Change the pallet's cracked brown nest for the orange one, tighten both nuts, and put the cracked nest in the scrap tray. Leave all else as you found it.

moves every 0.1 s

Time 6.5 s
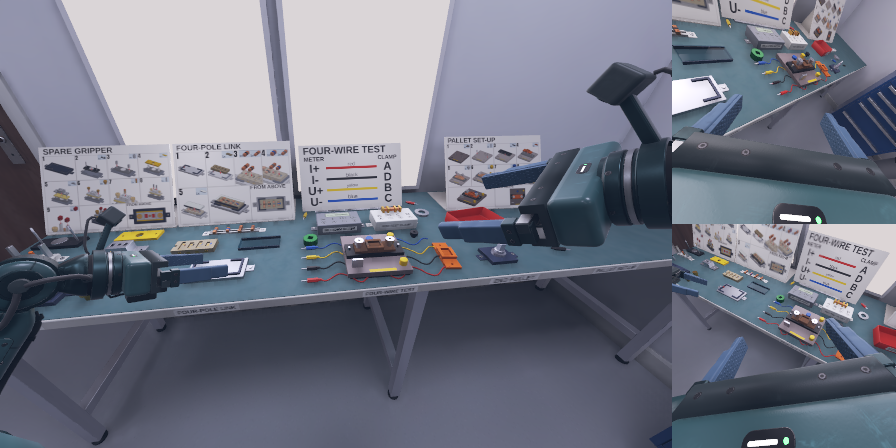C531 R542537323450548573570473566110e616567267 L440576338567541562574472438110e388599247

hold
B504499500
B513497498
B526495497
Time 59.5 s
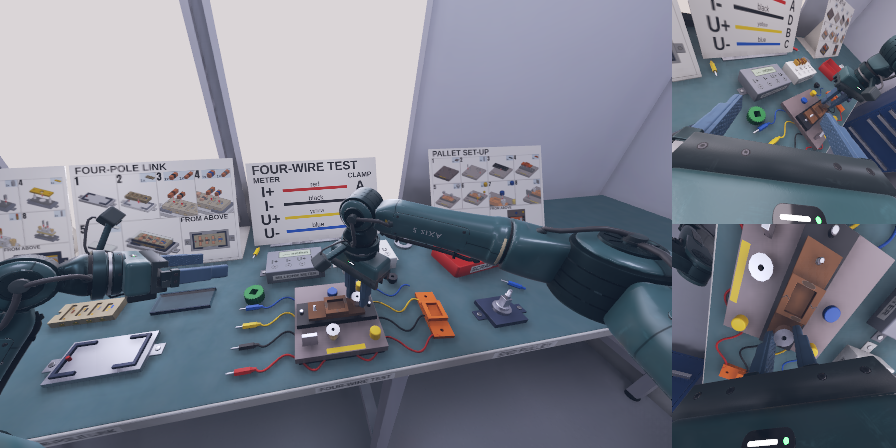C531 R511602339502600500420501561025e573546299 L440576338567541562574472438110e388599247

R499498500499442500500
R499498500499443500500
R499498500499443500500
R499498500499447500500
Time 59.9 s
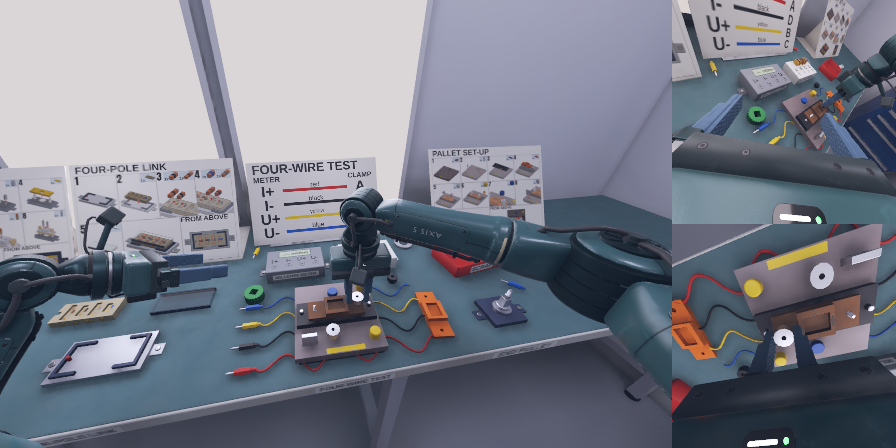C531 R511602339502600500402502479025e573546299 L440576338567541562574472438110e388599247

R499498500499467500500
R499498500500488500500
hold
R499498500500500500500
R499498500500500500510
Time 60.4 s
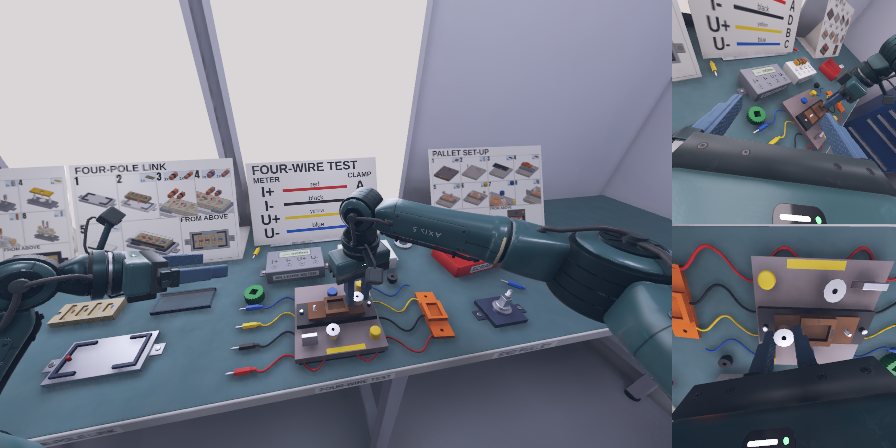C531 R511602339502600500408502460025e573546299 L440576338567541562574472438110e388599247

hold
hold
hold
R501500500500504500500
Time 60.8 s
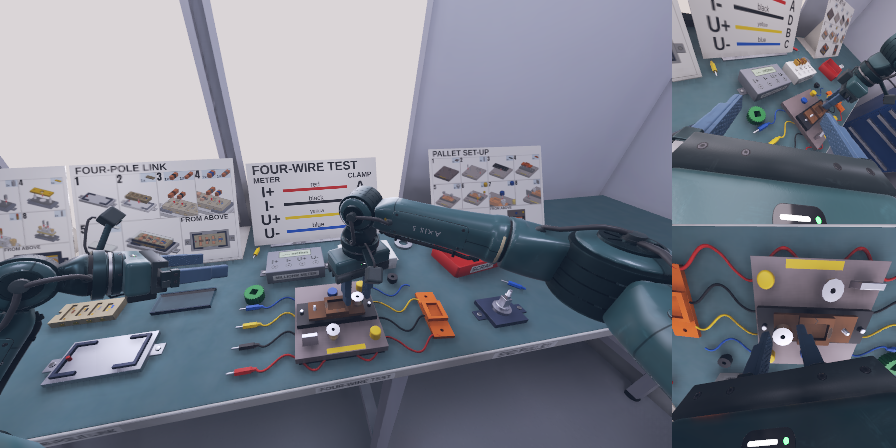C531 R510602339502600500408502460035e573546299 L440576338567541562574472438110e388599247

R501500500500524500500
R500500500500546500500
R500501500500556500500
R500501500500557500500
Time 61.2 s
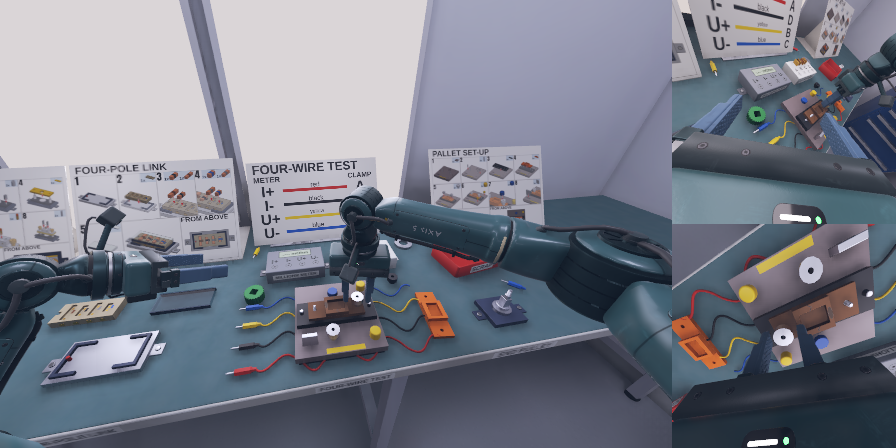C531 R511602339502600500401502516035e573546299 L440576338567541562574472438110e388599247

R500500500501558500500
R500500500501557499500
R500500500500557500500
R500500500500558500500
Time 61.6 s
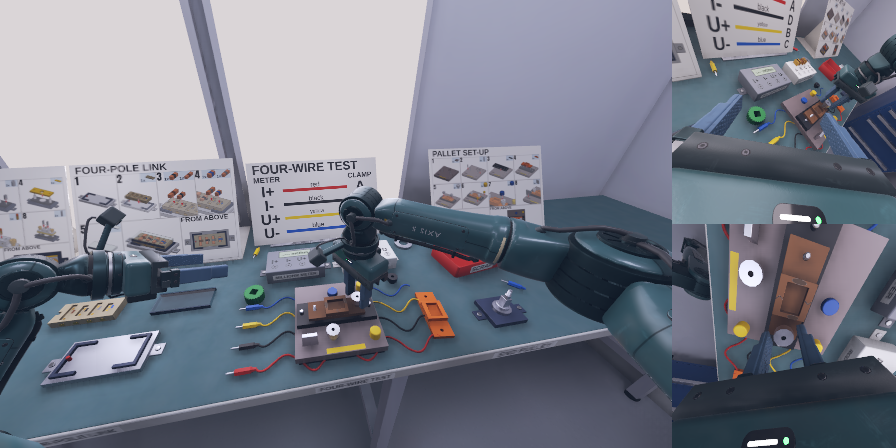C531 R511602339502600500449501586035e573546299 L440576338567541562574472438110e388599247

R500500500500558500500
R500501500500557500500
R500501500500557500500
R500500500501557499500
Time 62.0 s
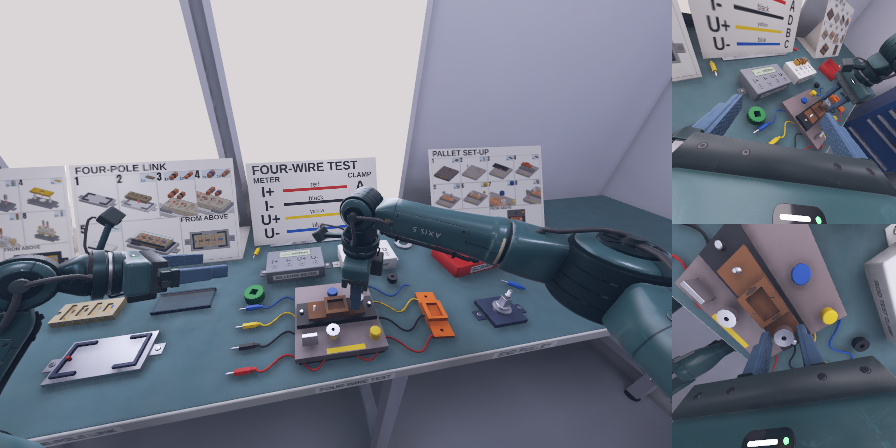C531 R511602339502600499533500594035e573547299 L440576338567541562574472438110e388599247

R500500500501558499500
R500500499500557500500
R500500500500557500500
R500501500500557500500
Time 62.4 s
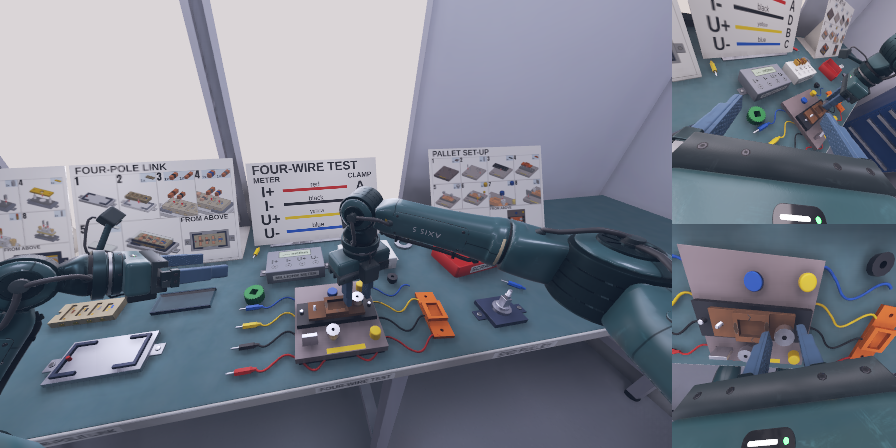C531 R511602339502600500594498535035e573547299 L440576338567541562574472438110e388599247

R500501500501558500500
R500500500501557500500
R500500500500557500500
R500500500500557499500
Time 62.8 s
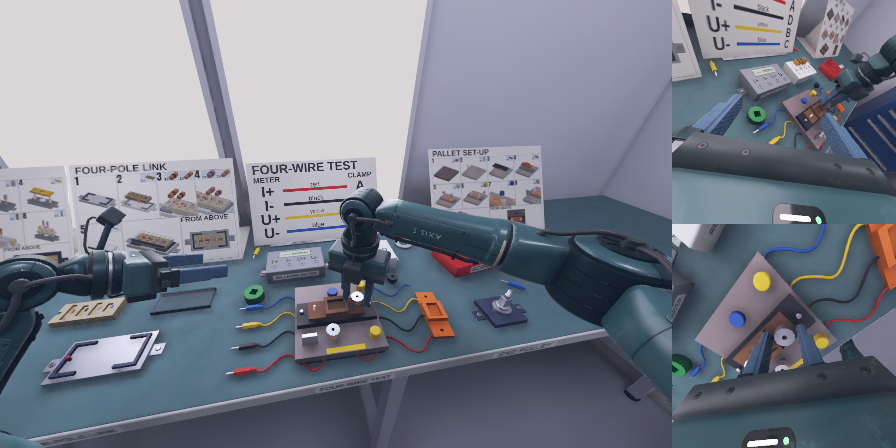C531 R511602339502600500587499451035e573547299 L440576338567541562574472438110e388599247

R500500500500557499500
R500500500500557500500
R501500500500558500500e500505500
R501500500500554500500
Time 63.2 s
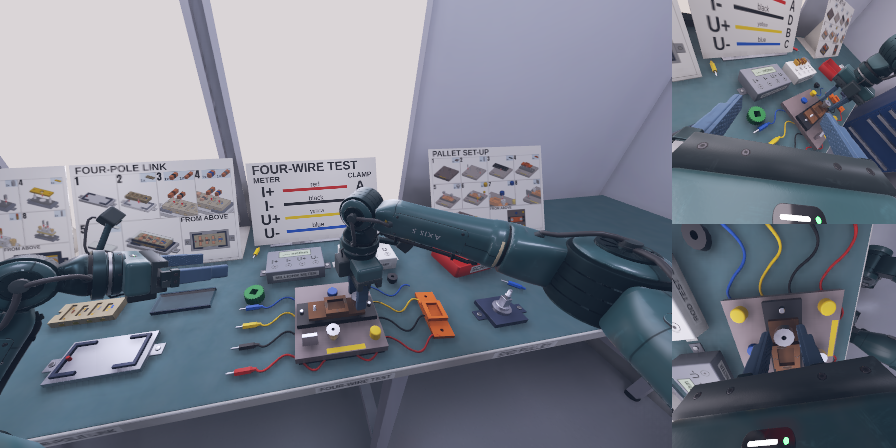C531 R511602339502600500518499402035e573548299 L440576338567541562574472438110e388599247

R500500500500533500500
R500501500500511500500
hold
hold
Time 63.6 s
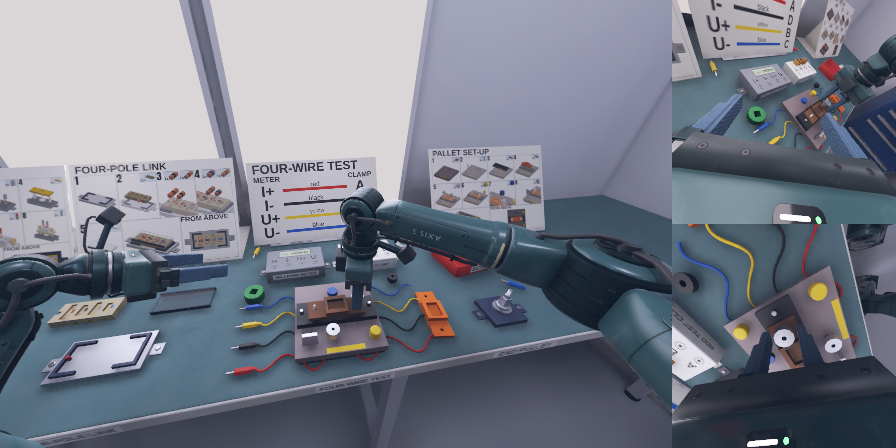C531 R511602339502600500489500401035e573549299 L440576338567541562574472438110e388599247

R499500500500500500465
hold
hold
hold
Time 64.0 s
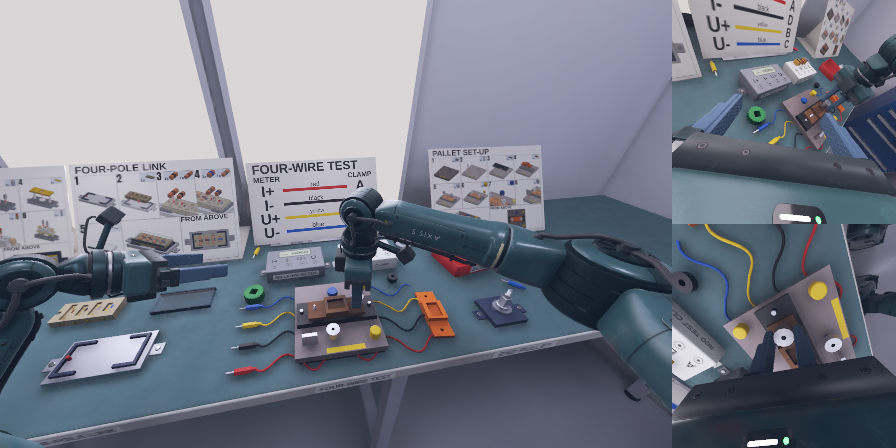C531 R510602339502600500489500401026e573549299 L440576338567541562574472438110e388599247

R501499500500496500500
R501499500500476500500
R500499500500454500500
R500499500500445500500
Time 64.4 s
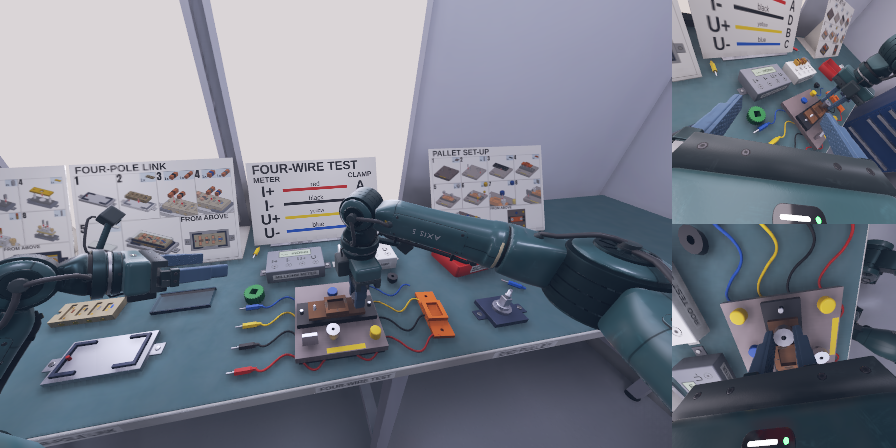C531 R510602339502600500534499406025e573549299 L440576338567541562574472438110e388599247

R500499500500443500500
R500499500500442500500
R500499500499442500500
R500499501499442500500
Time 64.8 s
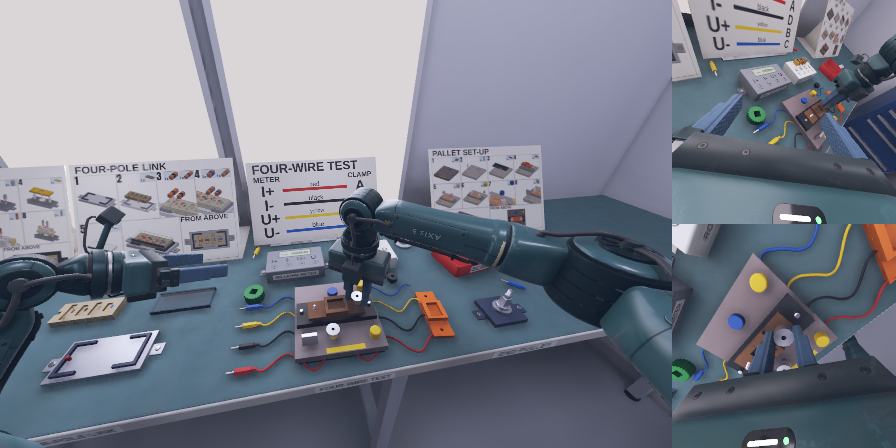C531 R511602339502600500594498467025e573548299 L440576338567541562574472438110e388599247

R500499501499442500500
R500498501500443500500
R499498501500443500500
R499498501500443500500
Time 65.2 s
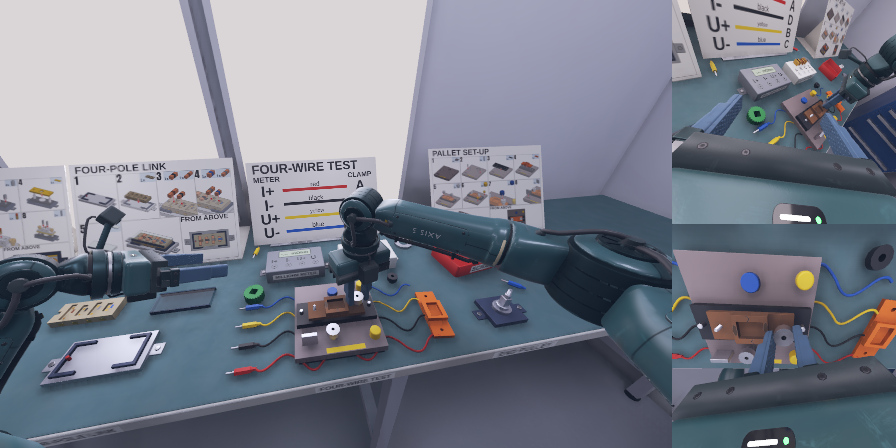C531 R511602339502600500586498551025e573547299 L440576338567541562574472438110e388599247

R499498501500443501500
R499498501499443501500
R499498500499442501500
R498498500499443501500
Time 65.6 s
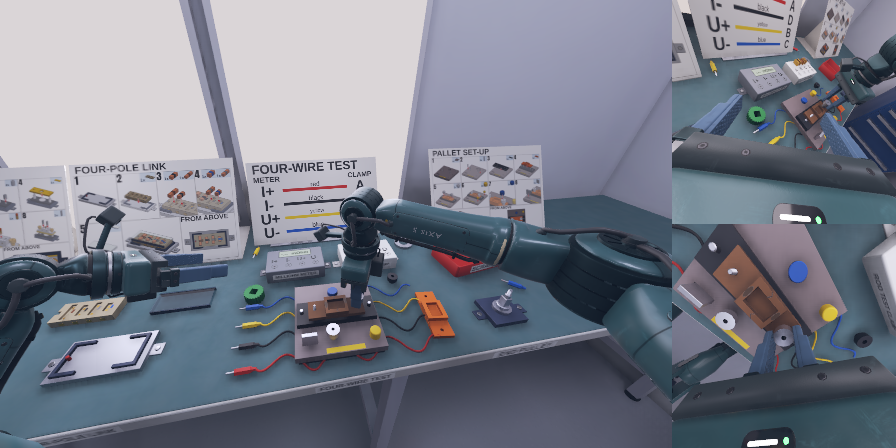C531 R511602339502600500517500599025e573547299 L440576338567541562574472438110e388599247

R498498500499443501500
R498498500499442501500
R498498500499443501500
R498497499499442501500
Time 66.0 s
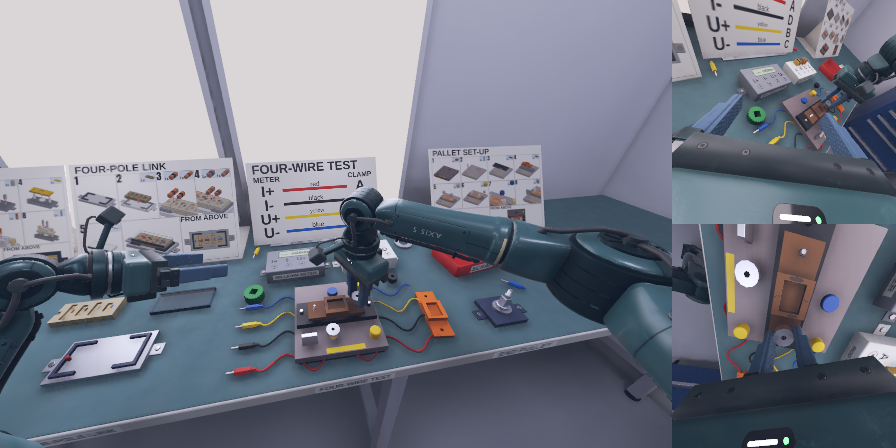C531 R511602339502600500435501576025e573546299 L440576338567541562574472438110e388599247

R498497499499442500500
R498497499499443500500
R499497499499443500500
R499497499499442500500
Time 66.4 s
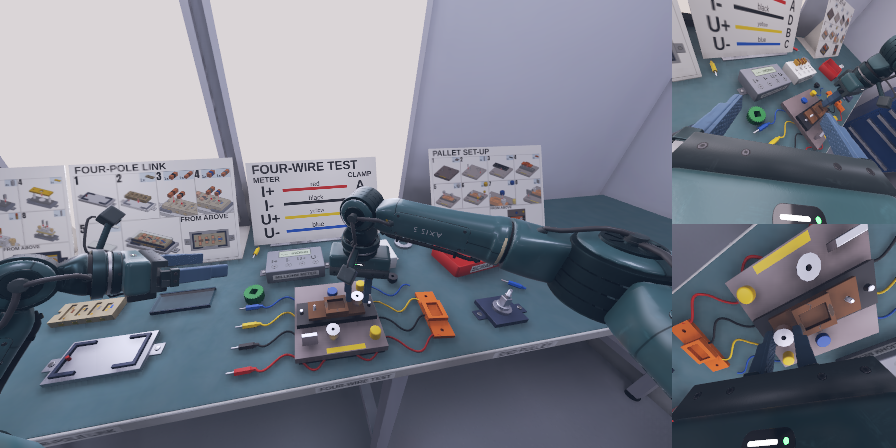C531 R511602339502600501400502499025e574546299 L440576338567541562574472438110e388599247

R499497499499447500500
R499497499499467500500
hold
R500497499499498500500
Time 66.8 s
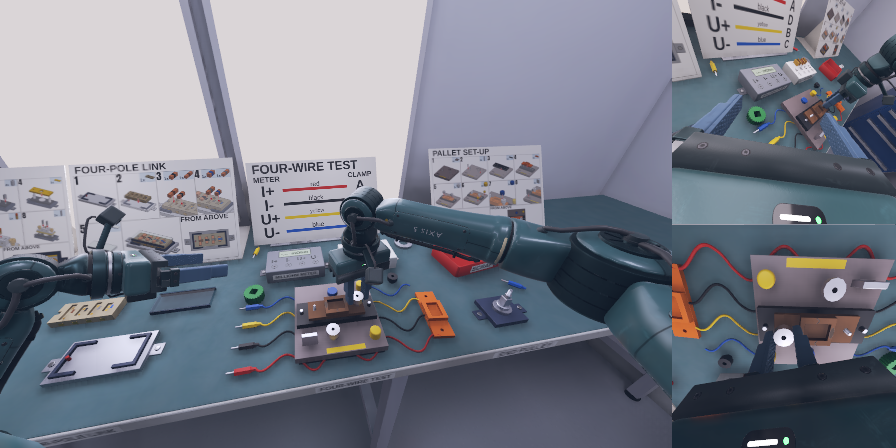C531 R511602339502600500408502460025e573546299 L440576338567541562574472438110e388599247

hold
hold
R500497499500500500510
hold
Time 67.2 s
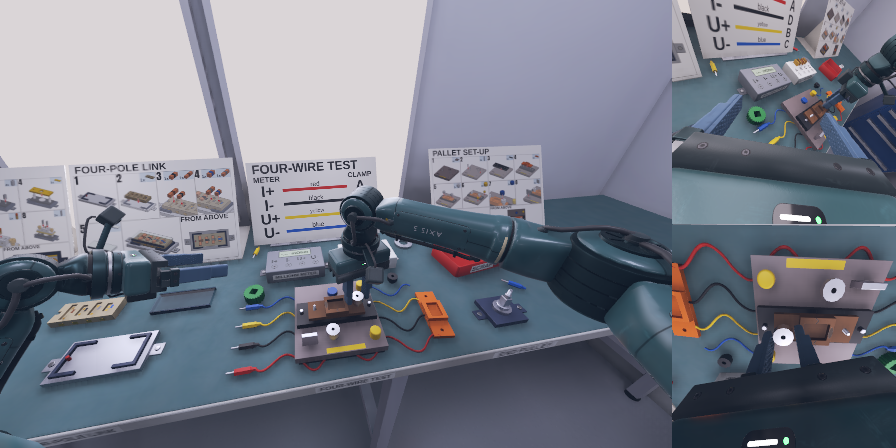C531 R510601339502600501409502460034e574546299 L440576338567541562574472438110e388599247

hold
R500501500
R500501500499504500500
R500501500500524500500
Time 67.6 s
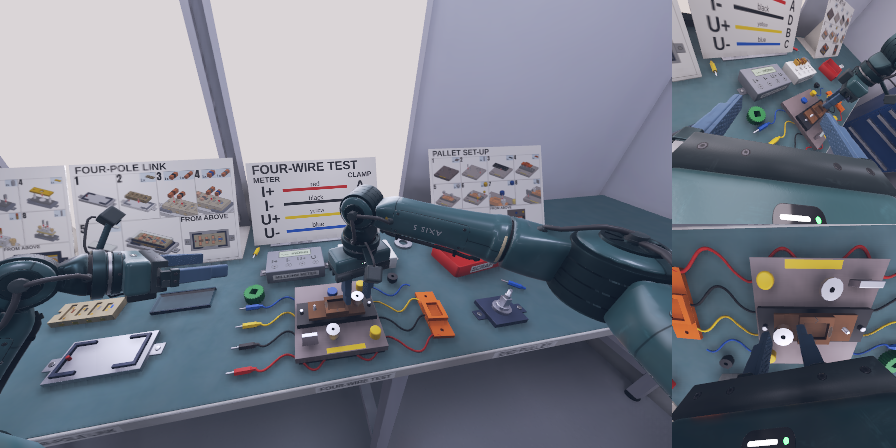C531 R511601339502600500406501467035e573546299 L440576338567541562574472438110e388599247

R500501500500546499500
R500500500500555499500
R500500500500557500500
R500500500501558500500
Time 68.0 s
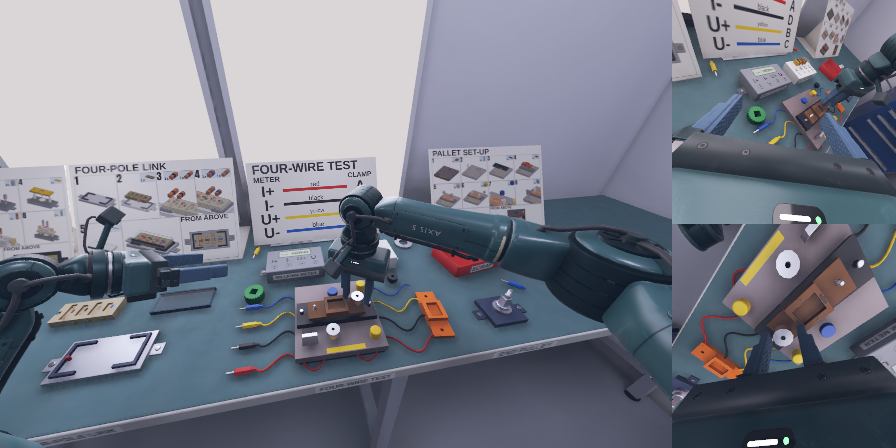C531 R511601339502600500412502547035e573546299 L440576338567541562574472438110e388599247

R500501500501557500500
R500500500500558500500
R501500500500558500500
R500500500500558500500
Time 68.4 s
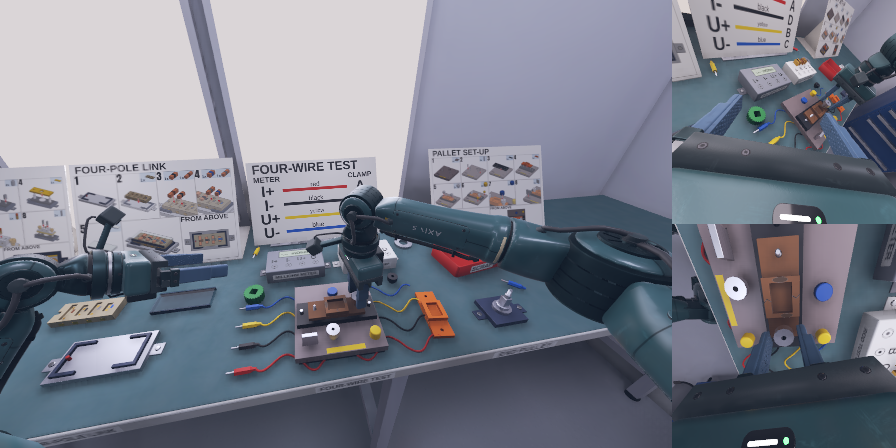C531 R511602339502600500480501598035e573546299 L440576338567541562574472438110e388599247

R500501500500557500500
R500501500500557500500
R500500500501558499500
R500500500501557499500
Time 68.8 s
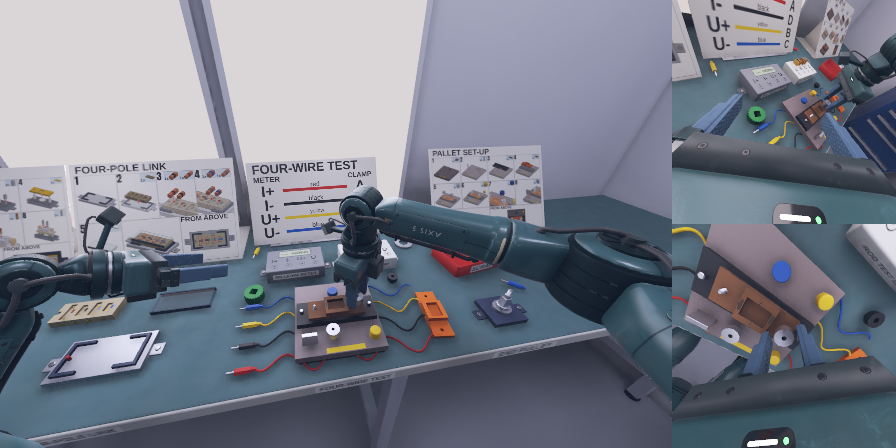C531 R510602339502600500562499578035e573547299 L440576338567541562574472438110e388599247

R500500499500557500500
R500500500500557500500
R500500500500557500500
R500501500500558500500
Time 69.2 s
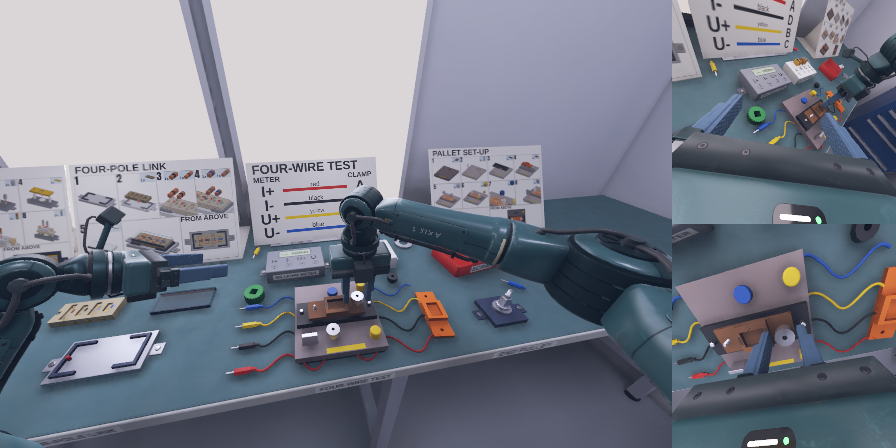C531 R511602339502600500600498503035e573547299 L440576338567541562574472438110e388599247

R501501500500557499500
R500500500501557499500
R499500500501557500500
R500500500500557500500
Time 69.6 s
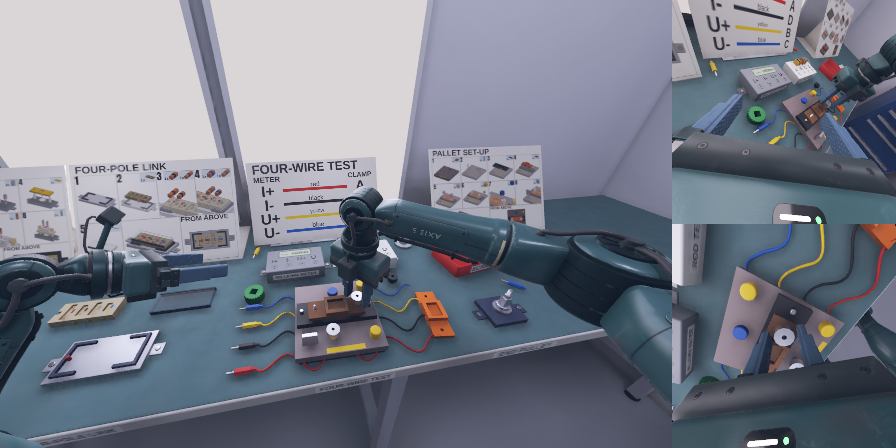C531 R510602339502600500567499425035e573548299 L440576338567541562574472438110e388599247

R501500500500558500500
R500500500500557500500
R500500500500553500500
R500500500500533499500
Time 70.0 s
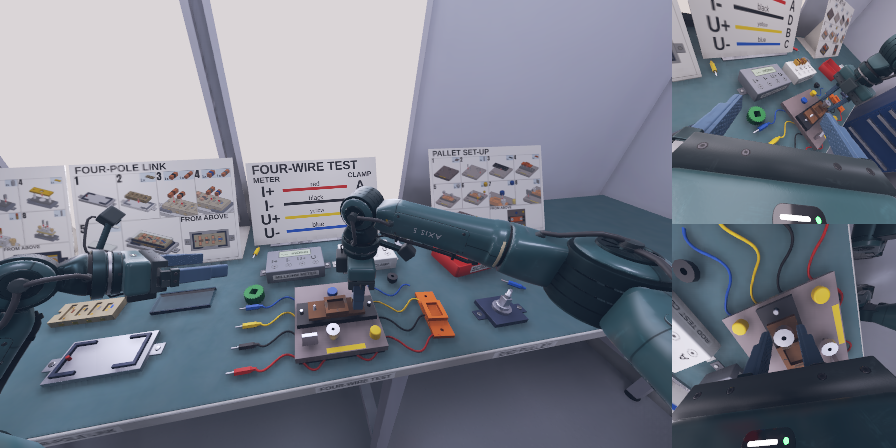C531 R511602339502600500493500400035e573548299 L440576338567541562574472438110e388599247

hold
hold
hold
R500500500500500500465
hold
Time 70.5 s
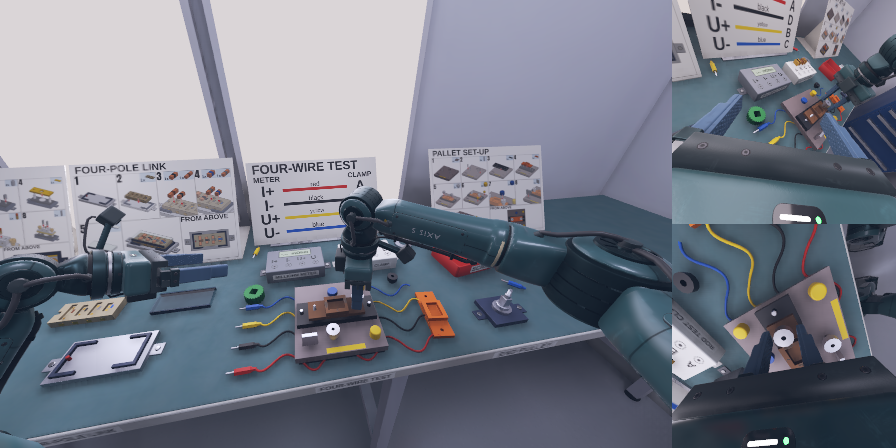C531 R511602339502600500489500401030e573548299 L440576338567541562574472438110e388599247

hold
hold
R500500500500487501500
R500500500500464501500
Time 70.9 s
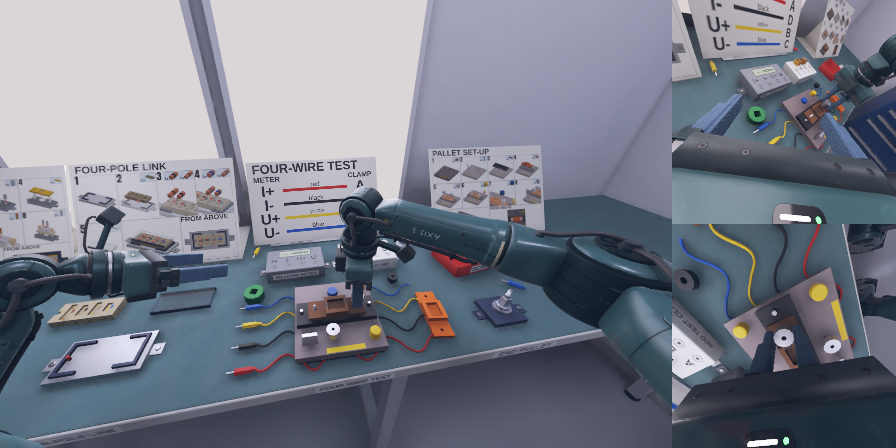C531 R511602339502600500497500400026e573548299 L440576338567541562574472438110e388599247

R500500500500448500500
R500499500500443500500
R500499500499442500500
R500499500499443500500
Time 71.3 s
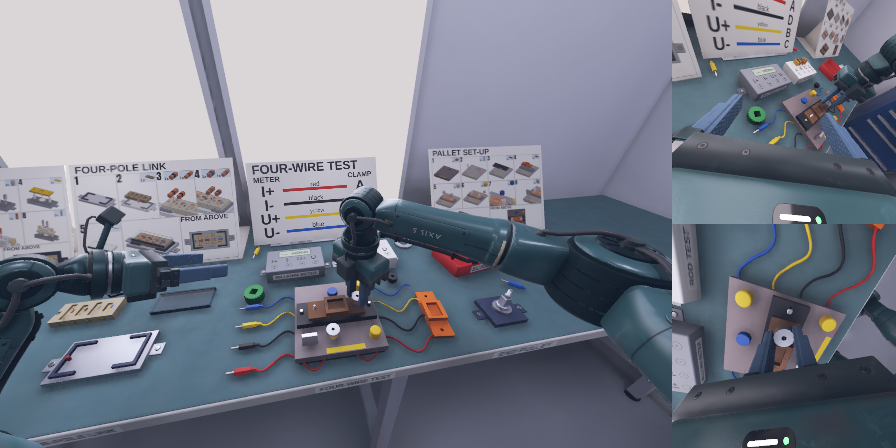C531 R511602339502600500571498430025e573547299 L440576338567541562574472438110e388599247

R500499500499442500500
R499499500499442500500
R499499500499443500500
R499499500499442500500
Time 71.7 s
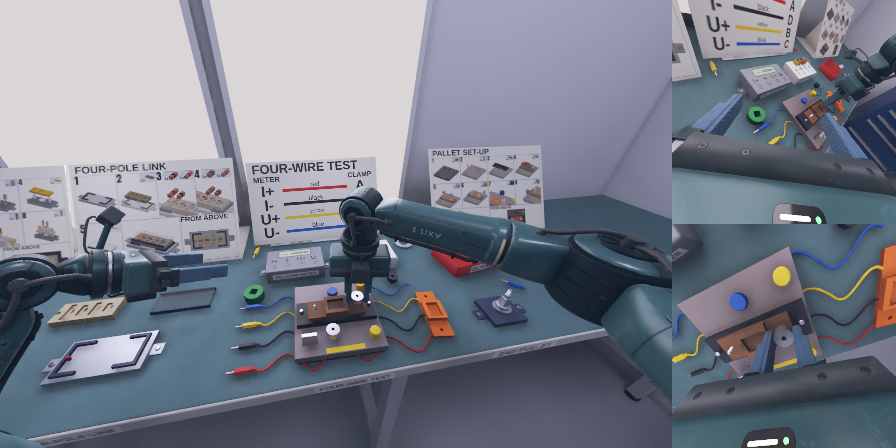C531 R511602339502600500600498509025e573547299 L440576338567541562574472438110e388599247

R499499500500443500500
R499499500500443501500
R499499500499443501500
R499498500499443500500
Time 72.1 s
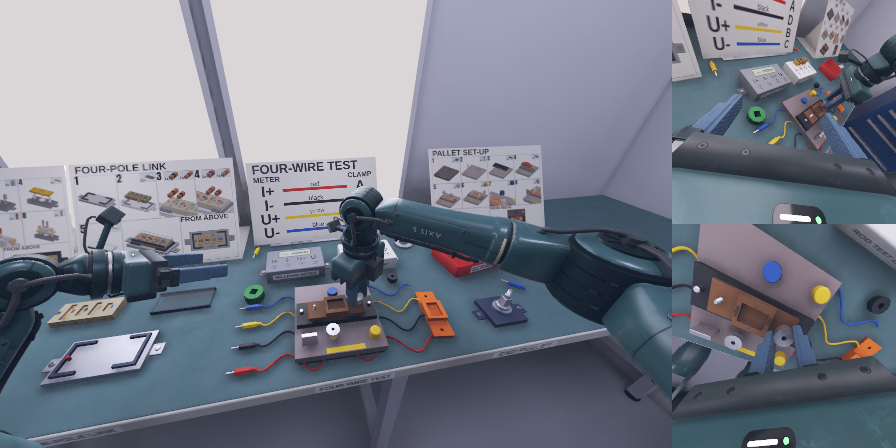C531 R511602339502600500557499582025e573547299 L440576338567541562574472438110e388599247

R499498500499442500500
R499498500499442501500
R499498500499442501500
R499498500499442501500
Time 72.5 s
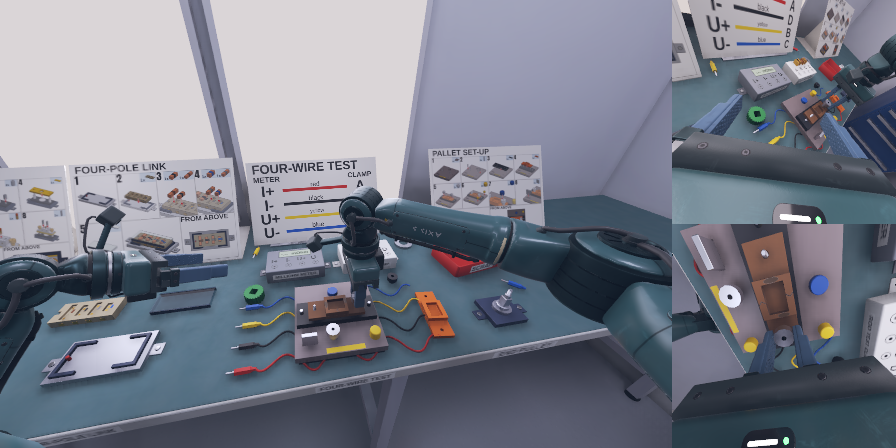C531 R511602339502600500473500596025e573546299 L440576338567541562574472438110e388599247

R499498500499443501500
R499498500499442500500
R499498500499443500500
R499498500499443500500
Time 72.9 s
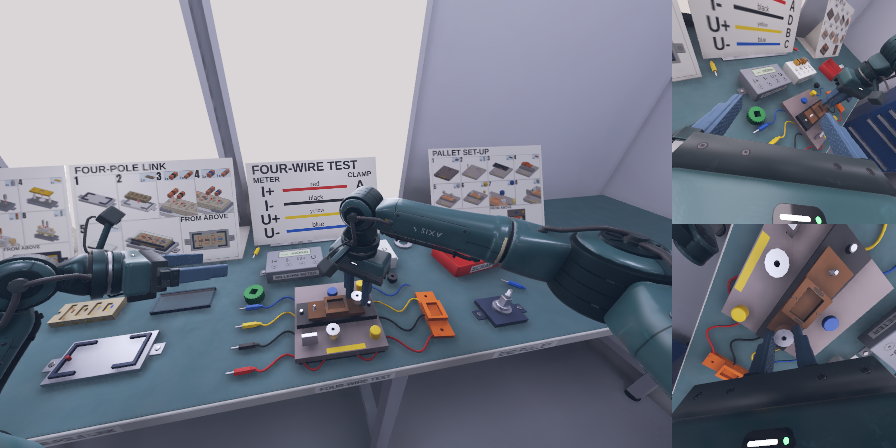C531 R511602339502600500409502542025e573546299 L440576338567541562574472438110e388599247

R499498500499443500500
R499497500499443500500
R499497500499455500500
R499497500500478500500
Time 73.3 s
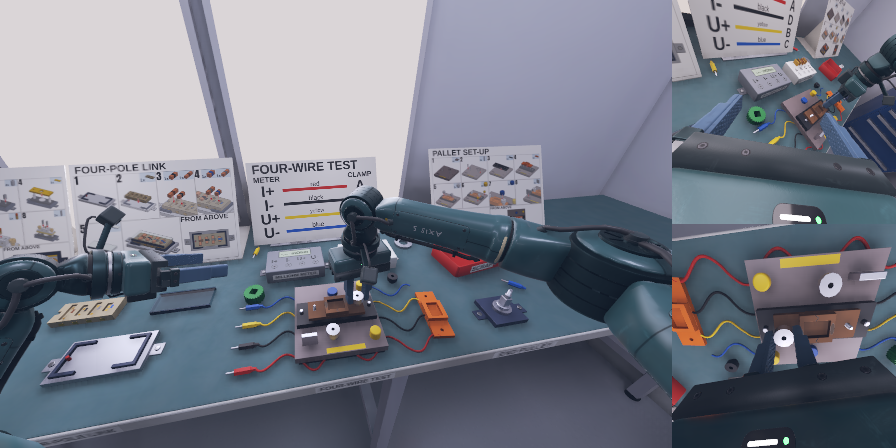C531 R511602339502600500407502464025e573546299 L440576338567541562574472438110e388599247

hold
hold
R499497500500500500510
hold
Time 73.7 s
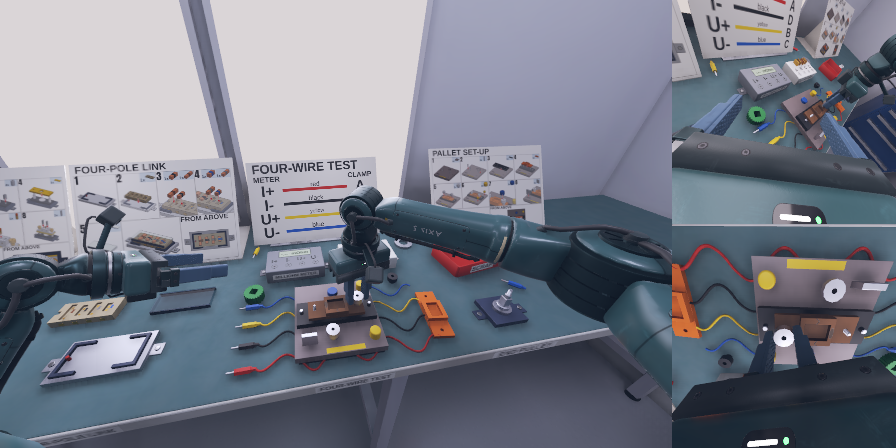C531 R510601339502600500408502460030e573546299 L440576338567541562574472438110e388599247

hold
R501501500
R501501500500504500500
R501501499500524500500
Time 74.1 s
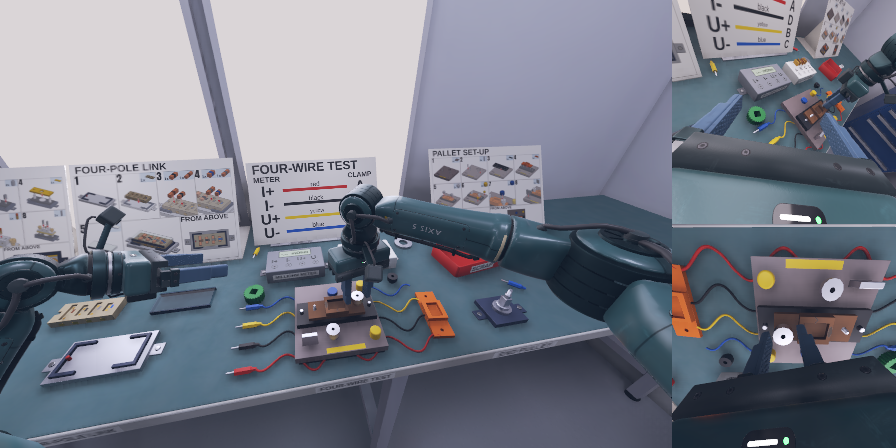C531 R511601339502600500408502462035e573545299 L440576338567541562574472438110e388599247

R500501500500546500500
R500500500500555500500
R500500500500557500500
R500500500500558499500
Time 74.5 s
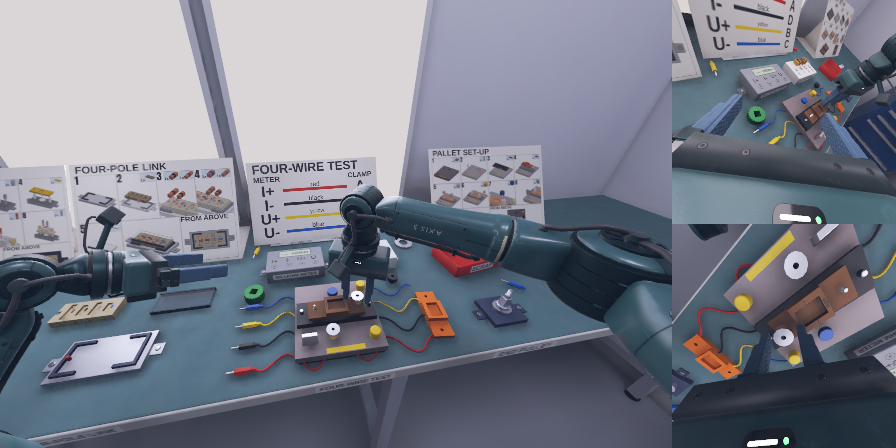C531 R511601339502600500407502538035e573546299 L440576338567541562574472438110e388599247

R500501500500557499500
R500501500501558500500
R500500500501557500500
R500500500500557500500
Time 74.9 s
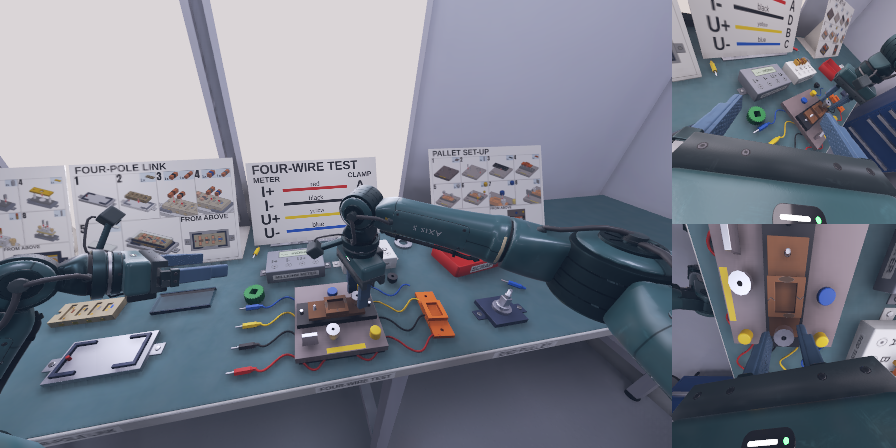C531 R511601339502600500469501595035e573546299 L440576338567541562574472438110e388599247

R500500500500557500500
R500500500500558500500
R500500500501558499500
R500501500500558499500
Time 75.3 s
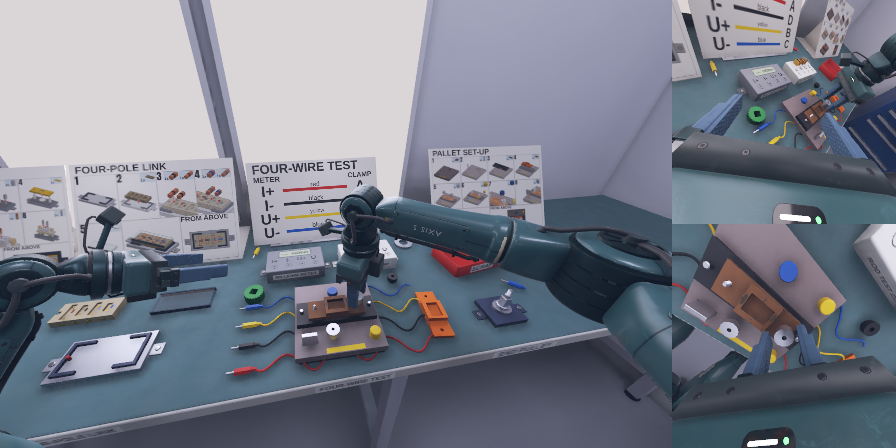C531 R511601339502600500553499585035e573546299 L440576338567541562574472438110e388599247

R500501499500557500500
R500500500501557500500
R500500500501557500500
R500500500500558500500
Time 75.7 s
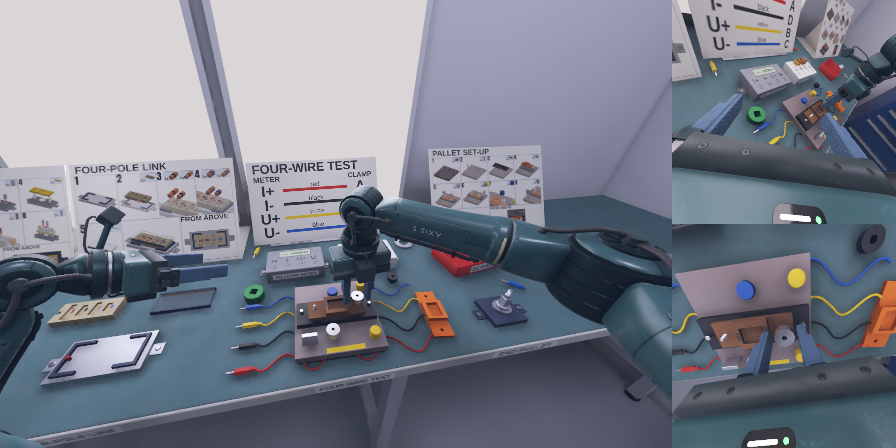C531 R510602339502600500599498514035e573547299 L440576338567541562574472438110e388599247

R500500500500557500500
R500500500500557499500
R500501500500557499500
R500501500500557500500
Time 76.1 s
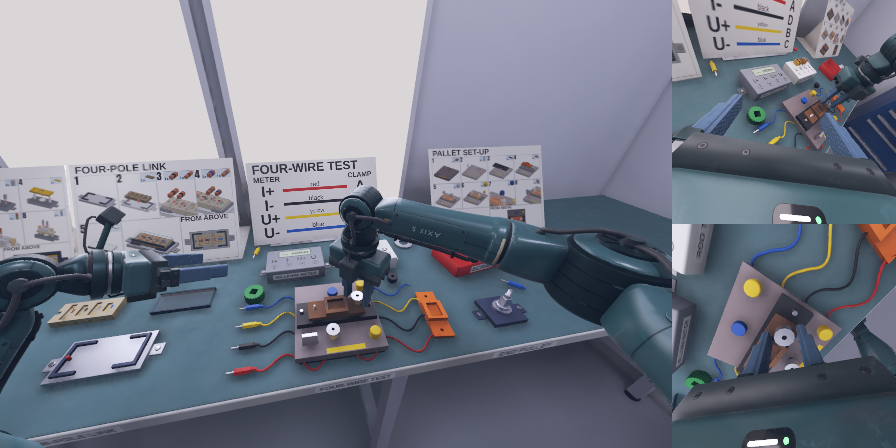C531 R511602339502600500575498433035e573547299 L440576338567541562574472438110e388599247

R500500500501558500500
R500500500501557500500
R500500500500553500500
R501500500500533500500
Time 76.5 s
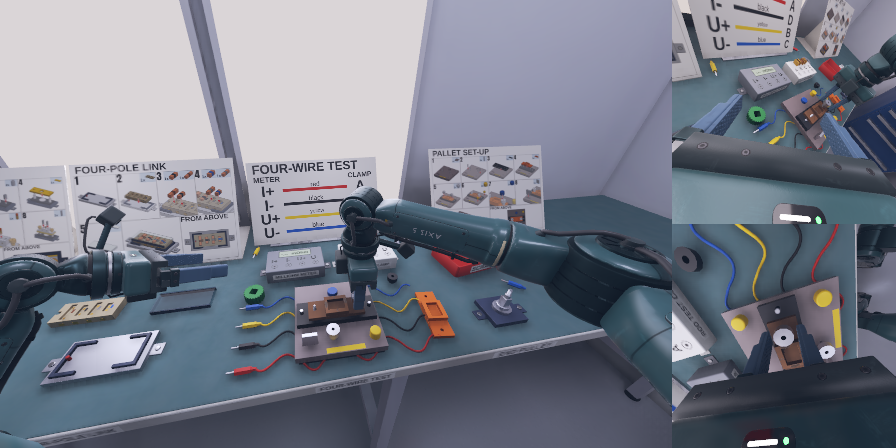C531 R511602339502600500499500400035e573548299 L440576338567541562574472438110e388599247

hold
hold
R499500500500500500500
hold
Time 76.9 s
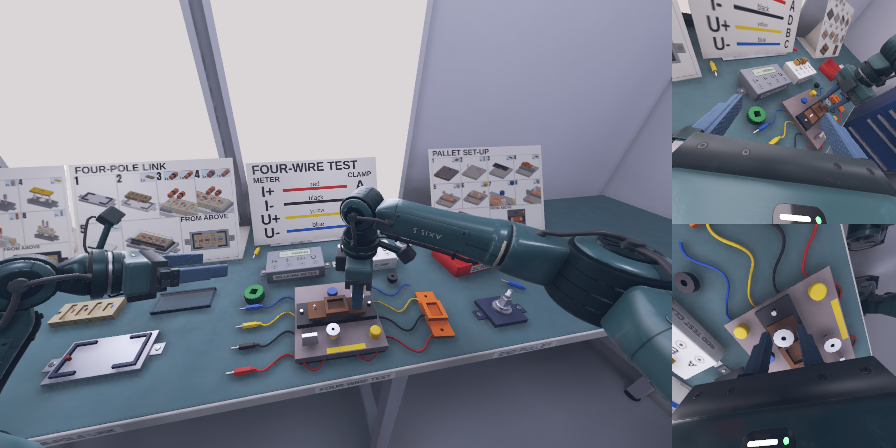C531 R511602339502600500489500401035e573548299 L440576338567541562574472438110e388599247

R500500500
hold
hold
R500500500500500500465
hold
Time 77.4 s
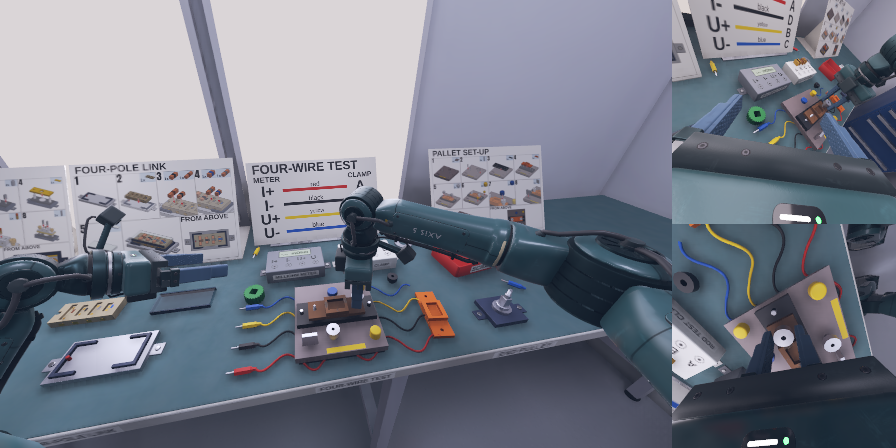C531 R511602339502600500489500401026e573548299 L440576338567541562574472438110e388599247

hold
hold
R500500500499487500500
R500499500499464500500
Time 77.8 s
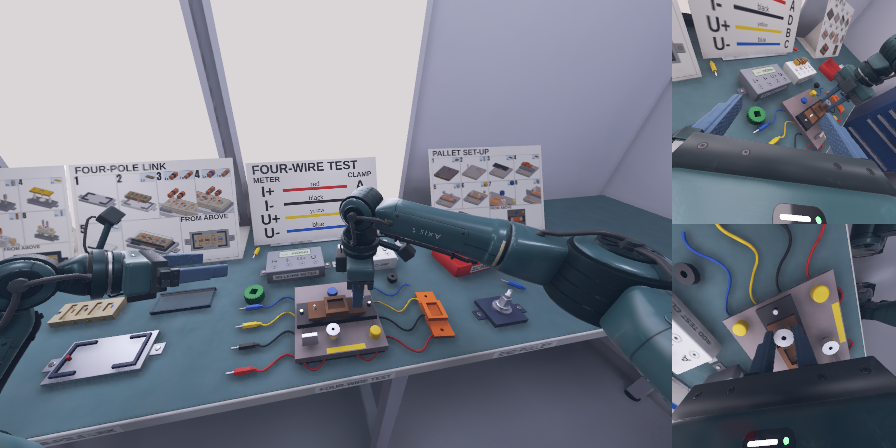C531 R511602339502600500504500400026e573548299 L440576338567541562574472438110e388599247

R500499500500448500500
R500499500500443500500
R500499500499442500500
R500499500499443500500
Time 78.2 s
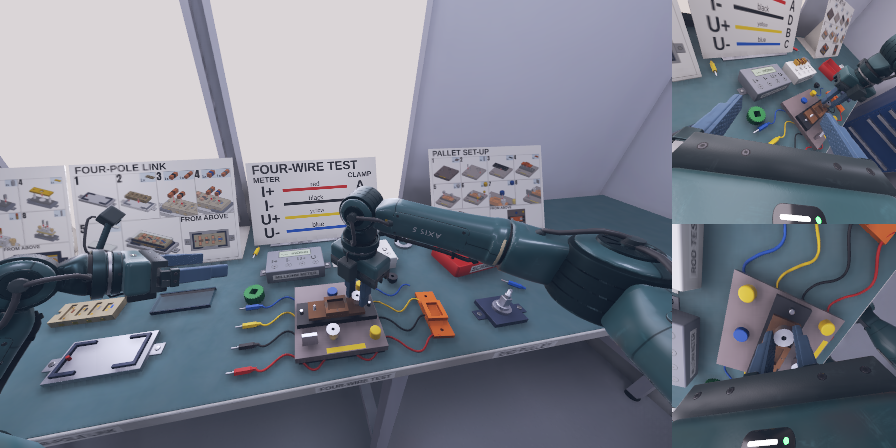C531 R511602339502600500579498438025e573547299 L440576338567541562574472438110e388599247

R500499500499443500500
R500499500499443500500
R500499500499443500500
R499499500499442500500
